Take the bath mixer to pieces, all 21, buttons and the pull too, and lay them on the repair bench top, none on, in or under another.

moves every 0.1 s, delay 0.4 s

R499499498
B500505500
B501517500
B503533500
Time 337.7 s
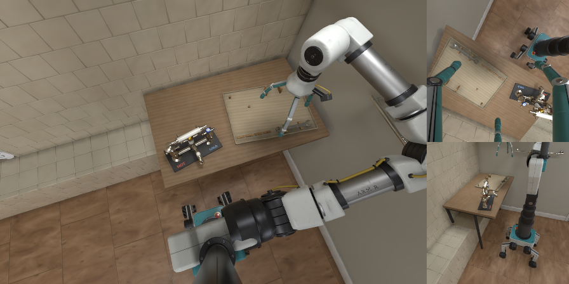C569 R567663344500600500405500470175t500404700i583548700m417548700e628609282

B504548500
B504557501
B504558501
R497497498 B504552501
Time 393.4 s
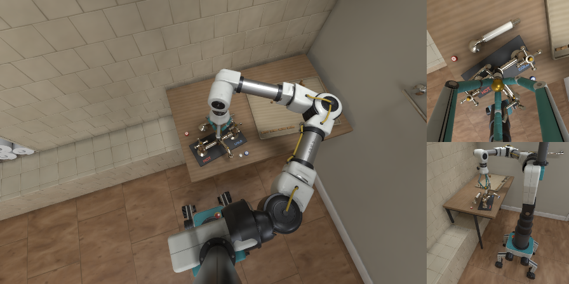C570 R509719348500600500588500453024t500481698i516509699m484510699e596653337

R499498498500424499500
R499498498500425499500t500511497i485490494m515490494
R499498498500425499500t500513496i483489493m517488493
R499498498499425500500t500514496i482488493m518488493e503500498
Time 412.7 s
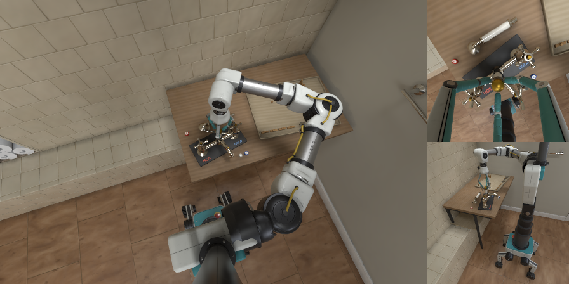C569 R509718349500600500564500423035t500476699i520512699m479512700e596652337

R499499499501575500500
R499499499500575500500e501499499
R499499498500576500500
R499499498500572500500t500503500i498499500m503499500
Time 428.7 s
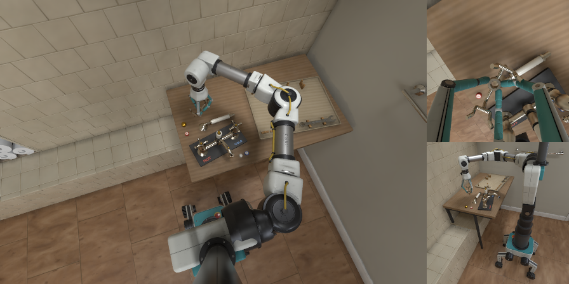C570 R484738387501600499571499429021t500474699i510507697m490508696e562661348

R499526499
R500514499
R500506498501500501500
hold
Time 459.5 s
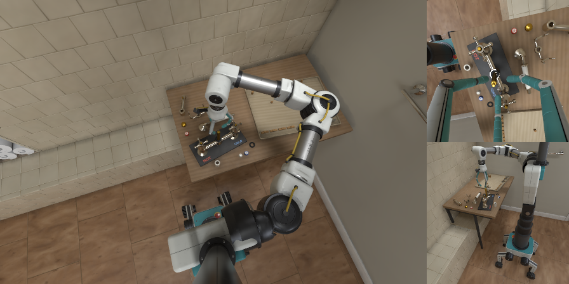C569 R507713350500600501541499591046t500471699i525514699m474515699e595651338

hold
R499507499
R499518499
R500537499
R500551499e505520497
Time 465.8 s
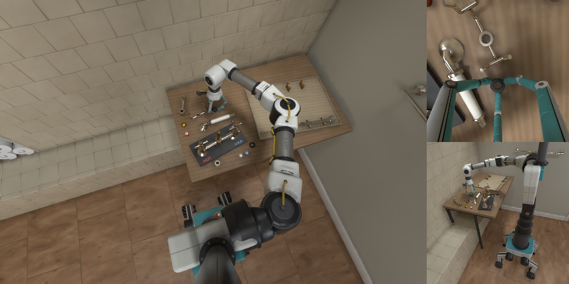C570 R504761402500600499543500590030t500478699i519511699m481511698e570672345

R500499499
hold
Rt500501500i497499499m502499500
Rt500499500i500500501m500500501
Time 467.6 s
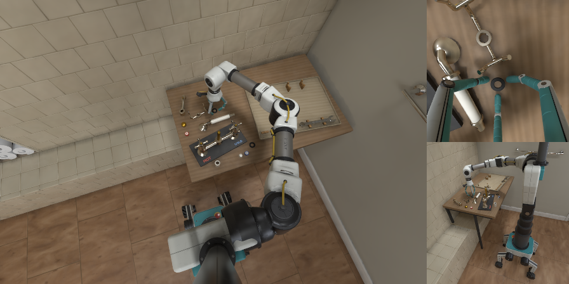C570 R504761402500600500543500590039t500474699i522513699m478513699e571672345

R488448452499496500500t500494502
R485454444499496500500
R484461439499496500500m499500500
R483466436499496500500
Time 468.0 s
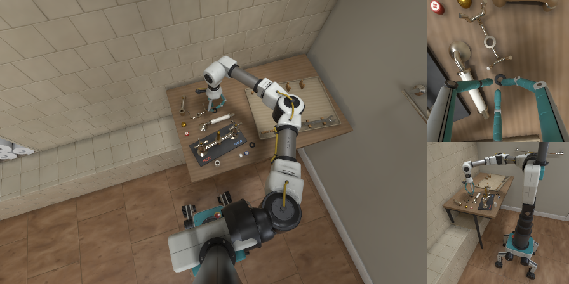C570 R502748398500600501542499591027t500478699i517510698m483510698e575664345

R483470434499496500500
R483475432499496499500
R483479431499495499500
R482481430499495500500e495492502
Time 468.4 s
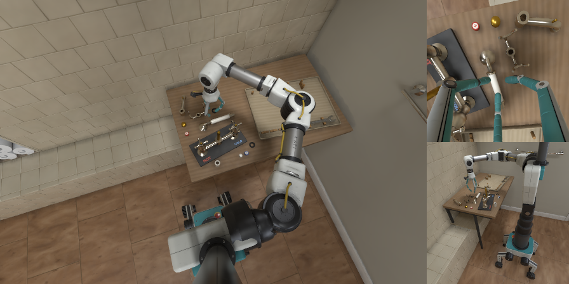C570 R498733380500600501537499593037t500475700i522513700m478513700e580658344

R483485432499495500500
R485489437499496500500
R488494449499496499500
R490498464499497500500
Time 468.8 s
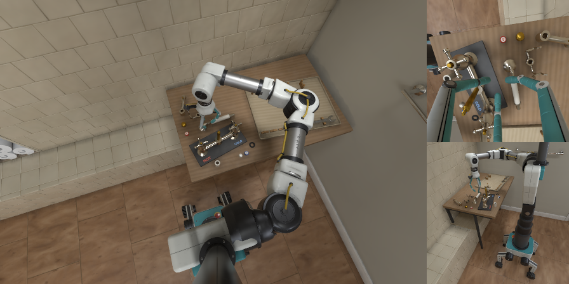C570 R492725358500600501533499595037t500475700i522513700m478512700e580656345

R494500478499498500500
R497501489
hold
hold
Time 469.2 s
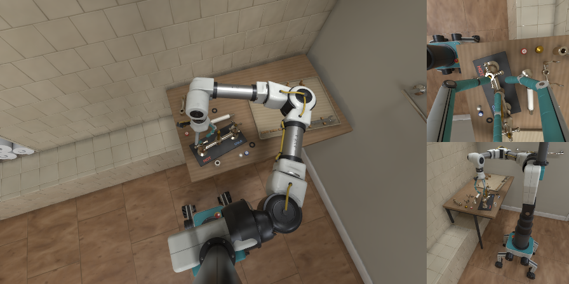C569 R488721339500600501528499596037t500475700i522513700m478512700e575654346

hold
R499505499
R499512499
R499518499
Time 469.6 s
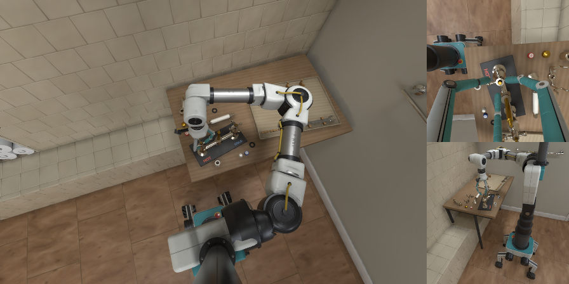C569 R487722335500600500527500596037t500475700i522513700m478512700e574655347

R499520499
R499517499
R499514498
hold
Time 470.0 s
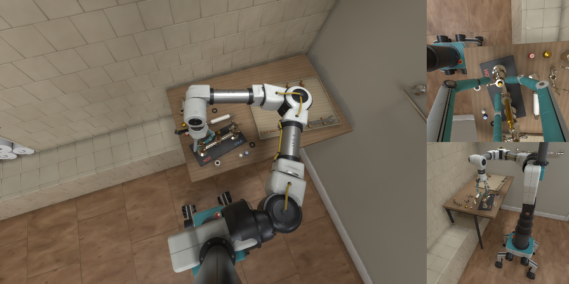C569 R487725335500600500527500596037t500475700i522513700m478512700e574656347

hold
R500500499
Rt500503500i497498500m503498500
Rt500508500i492495500m508496500
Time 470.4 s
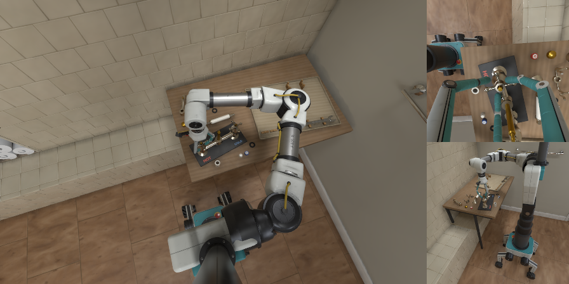C569 R487731335500600500527500596037t500475700i522513700m478512700e574659346

Rt500512500i489493500m511494500
Rt500503500i496498499m504498499
Rt500505498i490495496m510495496
Rt500509495i483491492m517491492
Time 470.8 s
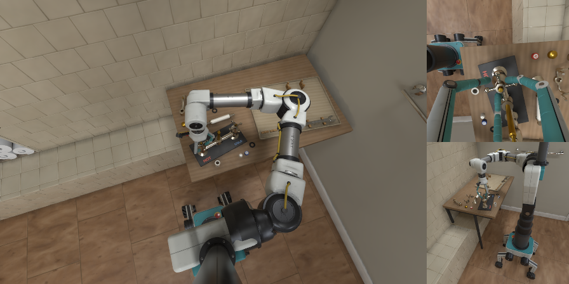C569 R487731335500600500527500596033t500477700i520512700m480511700e575659346

Rt500513495i479489491m521489491
hold
R499497498
R499494498t500507497
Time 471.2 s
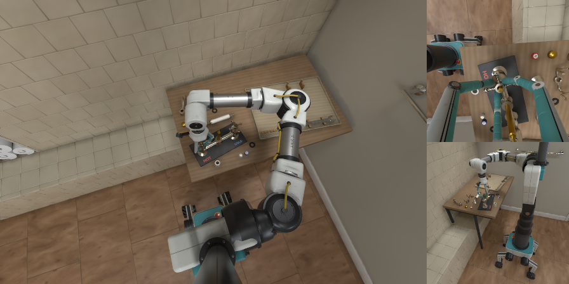C570 R487731335500600500527500596017t500488697i515507699m485507699e575659346

R499488498i479491492
R499478498
R499470499t500507498m521490492
R503470508500501500500
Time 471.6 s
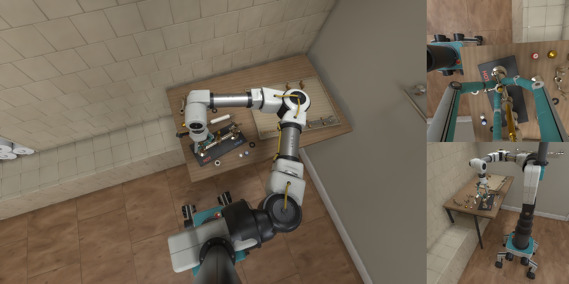C570 R487731335500600500527500596016t500490697i515506699m485507699e575659346

R508475519500503500500
R516488537500505500500
R522499550500506500500e525497492
R527510559500506499500
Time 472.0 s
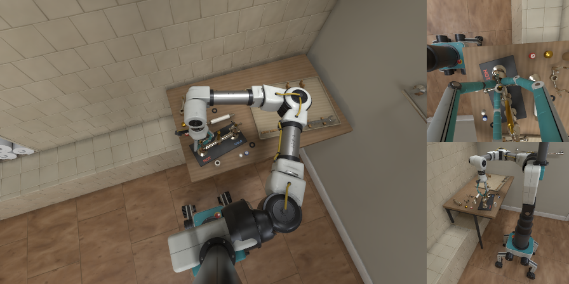C569 R487723335500600500527500596016t500489697i515506699m485506699e575656346

R528515562501506499500i479493492m521492492
R527520562501506500500
R527522561501506500500
R527525560501506500500
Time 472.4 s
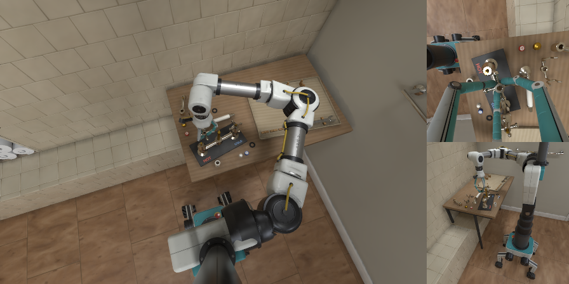C569 R494721350500600499532501595016t500489697i515506699m485506699e582654344

R527526560501505500500
R526528558501505500500
R526530558501505500500
R525533556501506500500
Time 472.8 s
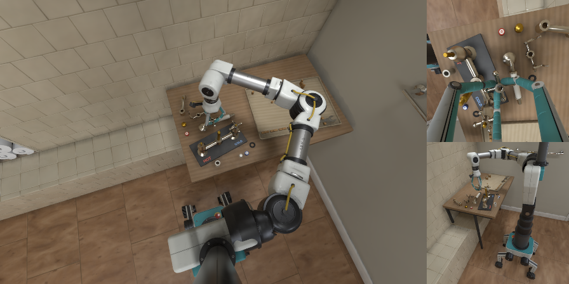C570 R502728371500600499539501592016t500489697i515506699m485506699e586657342

R524535555501506500500
R521538549502506500500
R518539542502505500500
R512540527502504499500
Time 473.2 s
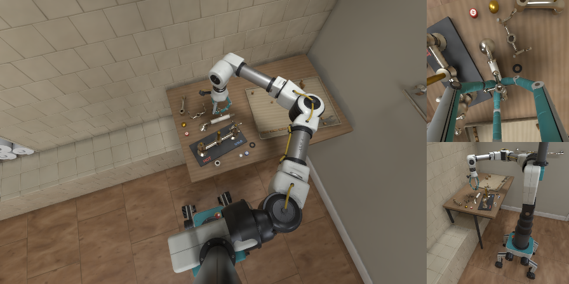C570 R511738390500600499544501590016t500489697i515506699m485506699e586661342

R507538514
R502530504
R500520500
R499509499
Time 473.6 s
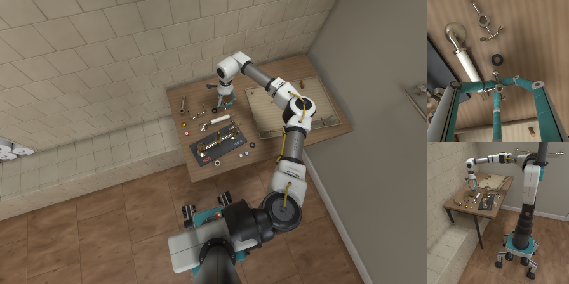C570 R518752405500600499550501587016t500489697i515506699m485506699e580667343

R499503498
hold
Ri478494492m522493492
hold
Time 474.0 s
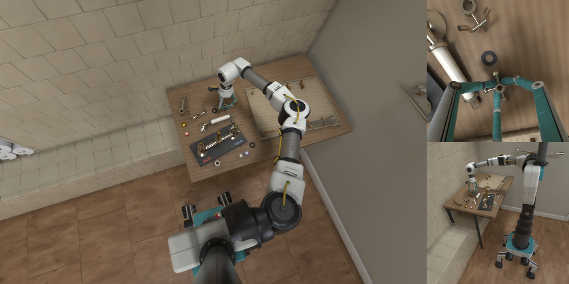C570 R518761407500600500551500586016t500489697i515506699m485506699e579671343

hold
Rt500503499i489497496m511496496
Rt500499500i500499500m500499500
Rt500499500i501500500m499500500
Rt500498500i501501500m499501500
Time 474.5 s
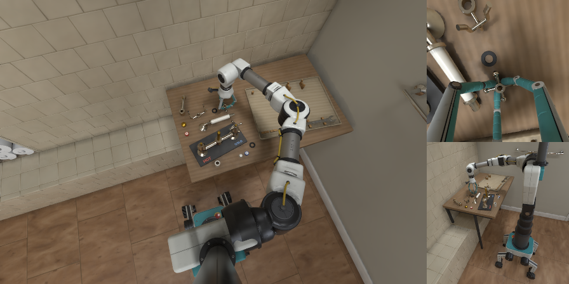C570 R518761407500600500551500586016t500489697i515507699m485507699e579671343

Rt500498500i501501500m499501500
Rt500497500i502501500m498502500
Rt500492501i505504500m496504500
Rt500491502m496504500
Rt500493502i503504500
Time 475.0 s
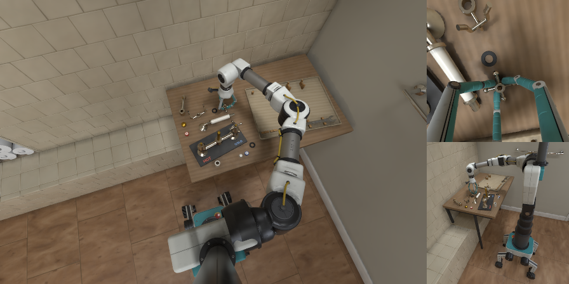C570 R518761407500600500551500586021t500487697i517507699m482508699e579671343

Rt500496501
Rt500498501m500501500
hold
R500495499t500499500
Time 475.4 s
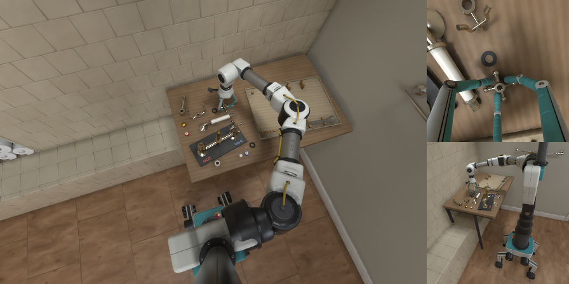C570 R518761407500600500551500586036t500477699i522512699m478512699e579671343

R500488499
R498474496t500494500i505503500m495503500
R496459491t500491500i508505500m492505500
R492449482500501500500m493504500
R487446471e512476498
R482448461e513477497
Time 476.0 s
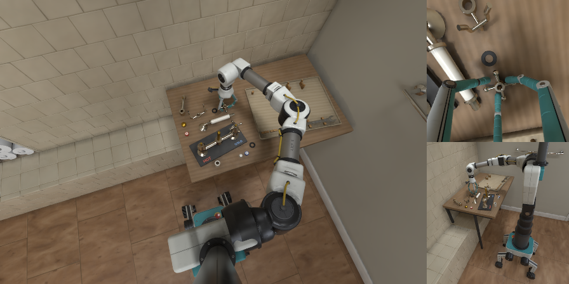C570 R518759407500600500551500586038t500475699i522513699m478513699e580669343

R479452454499501500500e511479497
R477457449
R477461447499502500500
R475464444
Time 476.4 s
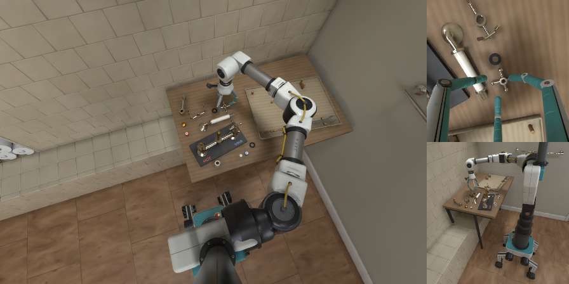C570 R516744401500600501551499586055t500466699i530517699m471517699e584662342

R475467443
R474470442499501500500
R474473441499501500500
R473477439
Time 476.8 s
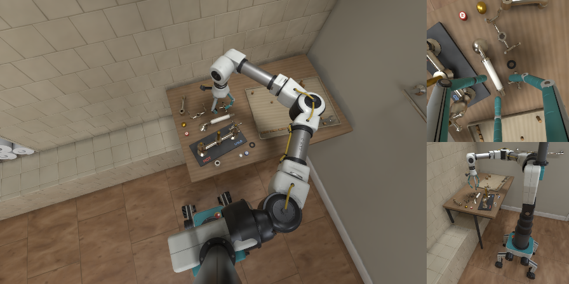C570 R508730385500600501553499585056t500466699i530517699m470517699e587657342

R472481438499501500500
R472489437499502500500
R473499438e480498507
R476511445
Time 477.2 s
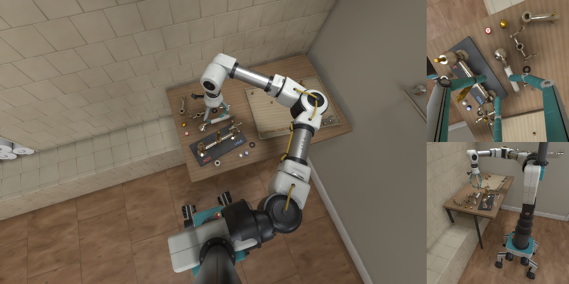C570 R500720366500600501554499584056t500466699i530517699m470517699e585653343

R481523456499501500500
R488527471
R493525484
R497517493
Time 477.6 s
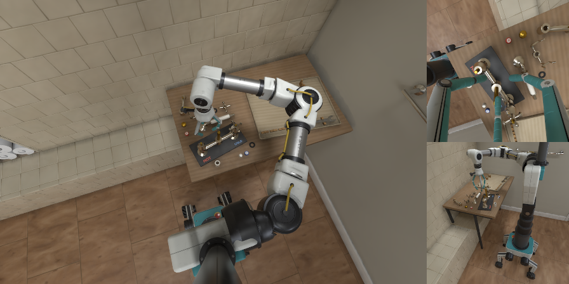C569 R491717346500600501555499583056t500466699i530517699m470517699e578652345

hold
hold
hold
hold
